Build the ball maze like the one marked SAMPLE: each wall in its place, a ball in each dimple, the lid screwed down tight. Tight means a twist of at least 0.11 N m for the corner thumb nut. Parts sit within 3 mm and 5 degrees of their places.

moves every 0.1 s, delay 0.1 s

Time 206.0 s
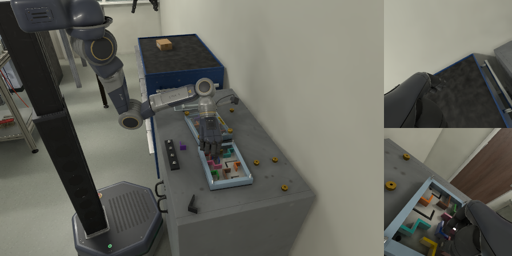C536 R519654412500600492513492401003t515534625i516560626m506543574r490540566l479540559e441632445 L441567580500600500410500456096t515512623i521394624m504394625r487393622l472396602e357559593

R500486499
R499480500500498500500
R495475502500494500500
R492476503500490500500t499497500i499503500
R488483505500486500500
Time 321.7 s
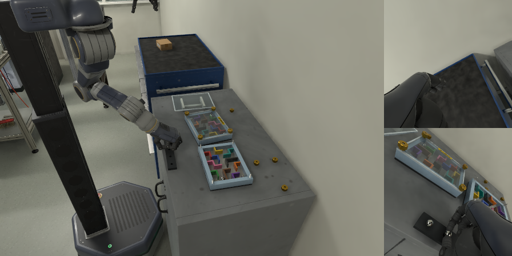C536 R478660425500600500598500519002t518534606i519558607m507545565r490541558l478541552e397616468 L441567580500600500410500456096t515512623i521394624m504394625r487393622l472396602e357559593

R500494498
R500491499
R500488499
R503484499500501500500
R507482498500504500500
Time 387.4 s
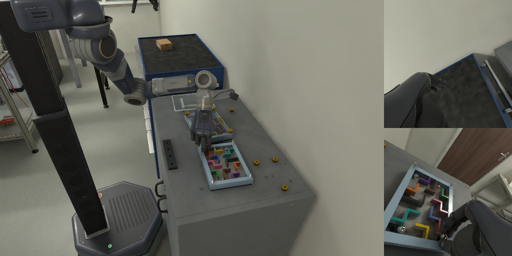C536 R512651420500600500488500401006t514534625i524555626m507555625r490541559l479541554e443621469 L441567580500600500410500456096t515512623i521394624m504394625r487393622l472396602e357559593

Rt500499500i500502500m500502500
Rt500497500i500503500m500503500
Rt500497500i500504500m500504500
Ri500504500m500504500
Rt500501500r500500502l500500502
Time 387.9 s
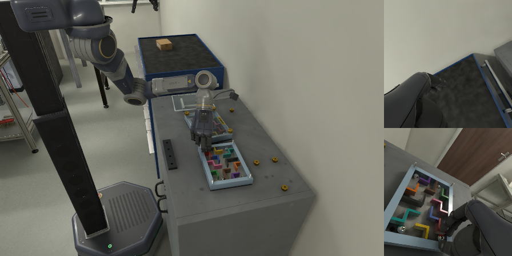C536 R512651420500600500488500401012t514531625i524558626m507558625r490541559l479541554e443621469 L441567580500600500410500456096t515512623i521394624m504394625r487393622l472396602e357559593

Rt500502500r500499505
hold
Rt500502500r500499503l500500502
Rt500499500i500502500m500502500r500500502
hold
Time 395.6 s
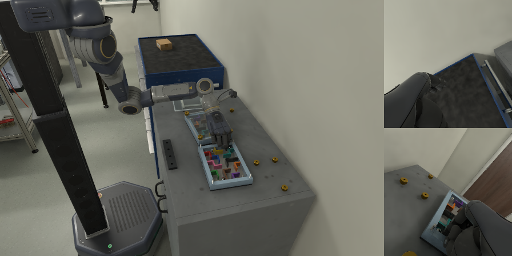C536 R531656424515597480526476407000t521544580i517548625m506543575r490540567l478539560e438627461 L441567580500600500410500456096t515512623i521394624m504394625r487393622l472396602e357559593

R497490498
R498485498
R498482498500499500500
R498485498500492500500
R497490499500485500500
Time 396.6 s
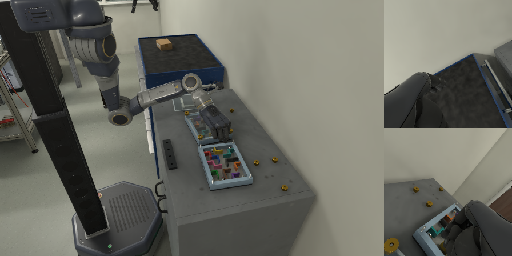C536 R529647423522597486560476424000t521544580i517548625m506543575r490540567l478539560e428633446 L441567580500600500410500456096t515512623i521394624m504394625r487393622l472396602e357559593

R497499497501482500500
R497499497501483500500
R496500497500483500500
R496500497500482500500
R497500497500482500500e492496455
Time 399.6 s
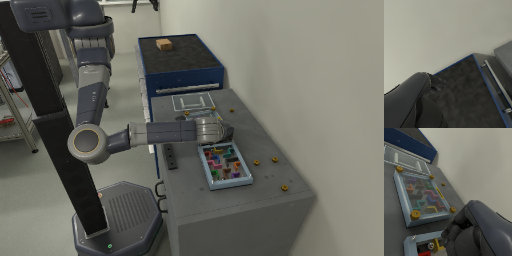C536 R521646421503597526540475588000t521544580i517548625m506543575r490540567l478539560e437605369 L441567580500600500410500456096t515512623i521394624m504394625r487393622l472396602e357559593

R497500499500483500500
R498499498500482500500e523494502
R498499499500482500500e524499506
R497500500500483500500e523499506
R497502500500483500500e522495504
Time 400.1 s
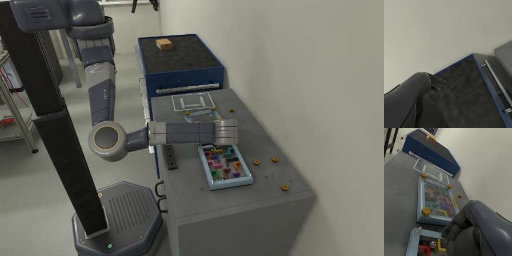C536 R520647421495597526512475596000t521544580i517548625m506543575r490540567l478539560e447604370 L441567580500600500410500456096t515512623i521394624m504394625r487393622l472396602e357559593

R497503499500483500500e523492504
R497505500499484500500
R498509500499490500500
R498513500
R499509500
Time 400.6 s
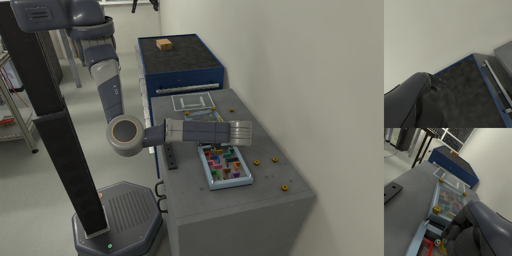C536 R519651421488597523488476596000t521544580i517548625m506543575r490540567l478539560e457602373 L442567580500600500410500456096t515512623i521394624m504394625r487393622l472396602e357559593

hold
hold
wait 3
R498499500
hold
hold
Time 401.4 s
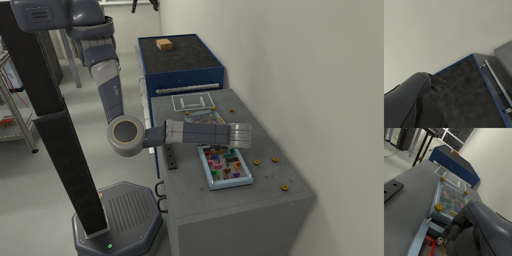C536 R518652421489597523488476596000t521544580i517548625m506543575r490540567l478539560e457602373 L441567580500600500410500456096t515512623i521394624m504394625r487393622l472396602e357559593

hold
R500501499
R501503498
R501503498
R500503499
hold
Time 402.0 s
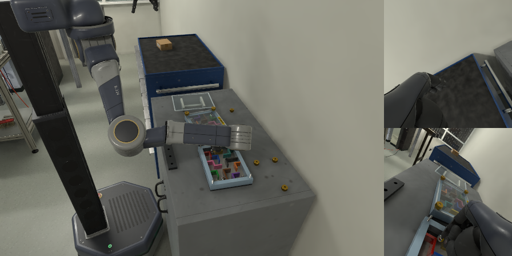C536 R519653420489597523488476596000t521544580i517548625m506543575r490540567l478539560e457602373 L442567580500600500410500456096t515512623i521394624m504394625r487393622l472396602e357559593

hold
hold
R492500499
R486499497
R486497497
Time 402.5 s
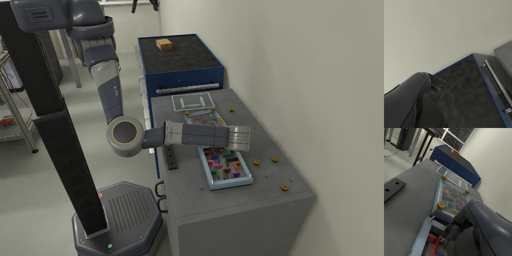C536 R516653420489597523488476596000t521544580i517548625m506543575r490540567l478539560e454603372 L442567580500600500410500456096t515512623i521394624m504394625r487393622l472396602e357559593

R489495498
R498494500
R507495501
R511498502
R511500502
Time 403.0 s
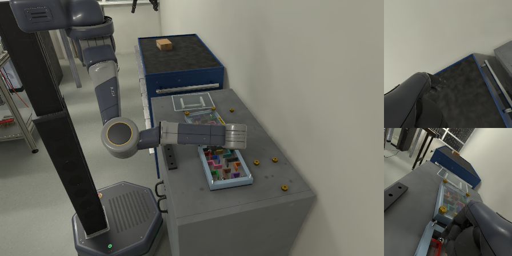C536 R516651420489597523488476596000t521544580i517548625m506543575r490540567l478539560e454602372 L441567580500600500410500456096t515512623i521394624m504394625r487393622l472396602e357559593

R506500502
hold
hold
hold
hold
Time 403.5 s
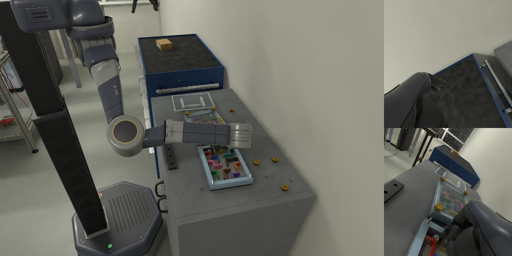C536 R518651420489597523488476596000t521544580i517548625m506543575r490540567l478539560e457602373 L441567580500600500410500456096t515512623i521394624m504394625r487393622l472396602e357559593

R500502499
R500504498
R499504499
R499503500
R498503500
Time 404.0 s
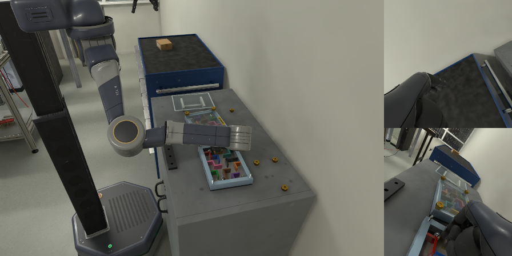C536 R519653420489597523488476596000t521544580i517548625m506543575r490540567l478539560e457602373 L441567580500600500410500456096t515512623i521394624m504394625r487393622l472396602e357559593

R498503500
R498502499
R498502499
hold
hold
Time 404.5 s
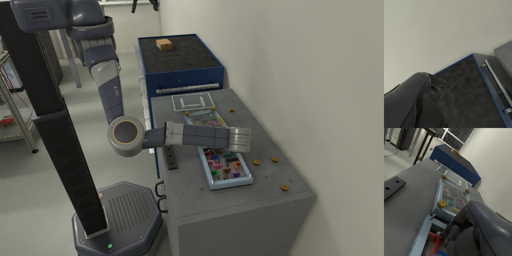C536 R518654420489597523488476596000t521544580i517548625m506543575r490540567l478539560e457603373 L441567580500600500410500456096t515512623i521394624m504394625r487393622l472396602e357559593

R497499499
R494497499
R492497499
R492498499
R492499498
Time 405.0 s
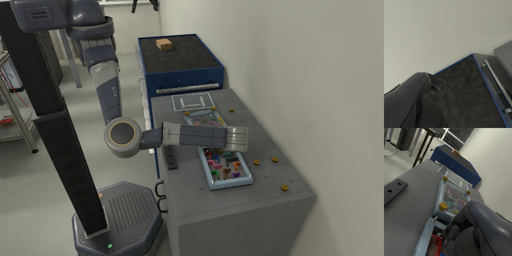C536 R516653420489597523488476596000t521544580i517548625m506543575r490540567l478539560e455603372 L441567580500600500410500456096t515512623i521394624m504394625r487393622l472396602e357559593

R492499498
R492499499
R492499499
R494497499
R498494500
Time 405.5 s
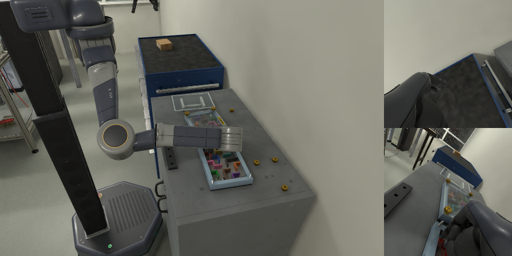C536 R512653419489597523488476596000t521544580i517548625m506543575r490540567l478539560e450604371 L441567580500600500410500456096t515512623i521394624m504394625r487393622l472396602e357559593

R502493500
R505494500
R504496500
hold
hold
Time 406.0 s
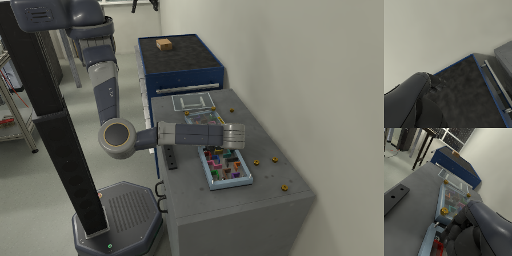C536 R514651419489597523488476596000t521544580i517548625m506543575r490540567l478539560e452603371 L442567580500600500410500456096t515512623i521394624m504394625r487393622l472396602e357559593

hold
R503496486
R509492471
R512493462
R512498458
R513499458
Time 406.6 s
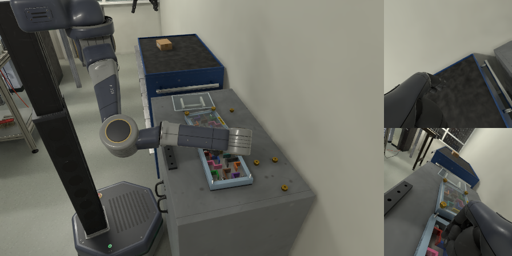C536 R518648406489597523488476596000t521544580i517548625m506543575r490540567l478539560e457597369 L441567580500600500410500456096t515512623i521394624m504394625r487393622l472396602e357559593

R514499460
R513501462
R512503466e530493516
R506506480e522500516
R500509495e510502508
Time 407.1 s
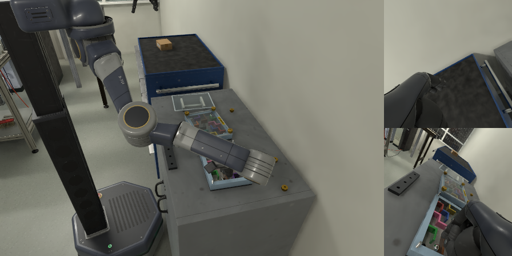C536 R525649386489596524488475596000t521544580i517548625m506543575r490540567l478539560e470592375 L442567580500600500410500456096t515512623i521394624m504394625r487393622l472396602e357559593

R498506499499500501500e503501502
hold
hold
hold
R500501501
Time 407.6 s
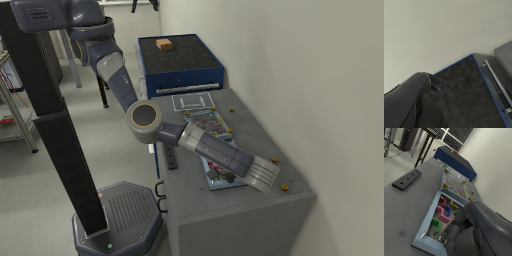C536 R525651385488597523488475596000t521544580i517548625m506543575r490540567l478539560e470592375 L441567580500600500410500456096t515512623i521394624m504394625r487393622l472396602e357559593

R500502502500500499500
R499503502e500498499
R498502501
R498501500
hold
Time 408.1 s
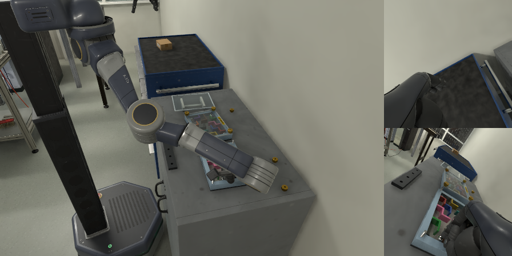C536 R525653386488597523488476596000t521544580i517548625m506543575r490540567l478539560e470591375 L442567580500600500410500456096t515512623i521394624m504394625r487393622l472396602e357559593

hold
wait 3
R498500499
R494501496
R490501493
R489498494
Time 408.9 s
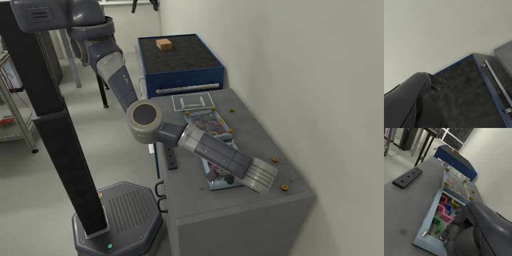C536 R525653385488597523488476596000t521544580i517548625m506543575r490540567l478539560e470592374 L442567580500600500410500456096t515512623i521394624m504394625r487393622l472396602e357559593

R490495496
R498494500
R505495502
R509498504
R508500504
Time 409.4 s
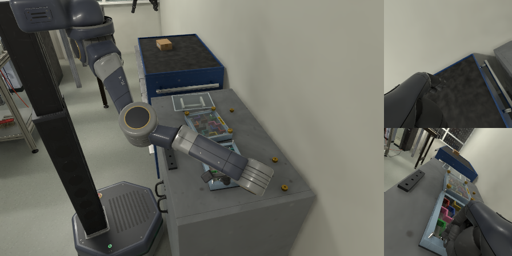C536 R523651384488597523488476596000t521544580i517548625m506543575r490540567l478539560e469591373 L441567580500600500410500456096t515512623i521394624m504394625r487393622l472396602e357559593

R505500503
hold
hold
hold
R497502499
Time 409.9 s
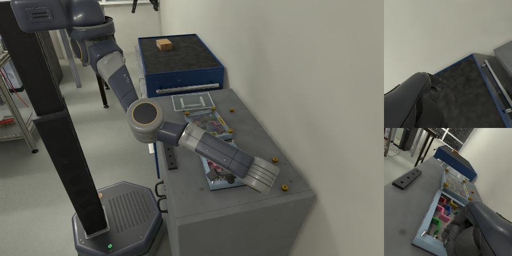C536 R525652385488597523488476596000t521544580i517548625m506543575r490540567l478539560e471591374 L441567580500600500410500456096t515512623i521394624m504394625r487393622l472396602e357559593

R497504498
R497504498
R497503499
R496501500
R494499500
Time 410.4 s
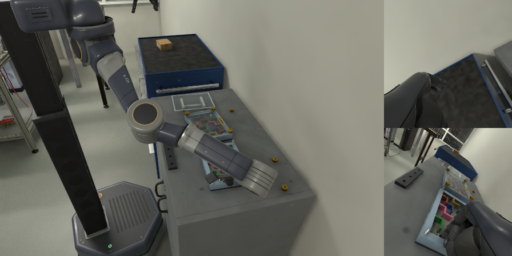C536 R524654384488597523488476596000t521544580i517548625m506543575r490540567l478539560e471591375 L442567580500600500410500456096t515512623i521394624m504394625r487393622l472396602e357559593

R492498499
R491498499
R490499499
R490499499
R493496500
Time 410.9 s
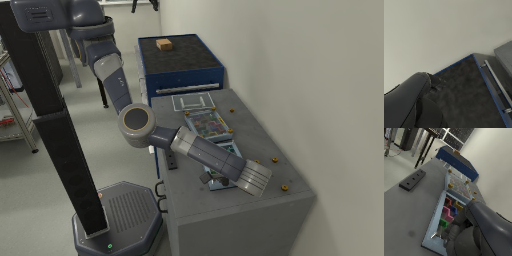C536 R521653384488597523488476596000t521544580i517548625m506543575r490540567l478539560e465593372 L441567580500600500410500456096t515512623i521394624m504394625r487393622l472396602e357559593

R497493500
R502492501
R505493503
hold
R500498501
